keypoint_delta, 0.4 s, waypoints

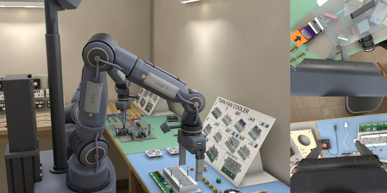R 143 444 948, 0 100 0, -30 0 95, 110. L -130 542 1835, 0 100 -1, -29 0 -96, 16. Base. Camera 605, 0 21 98, 100 0 0

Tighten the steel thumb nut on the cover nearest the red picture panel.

R500500500 L500500501491500527508500470 B500500500
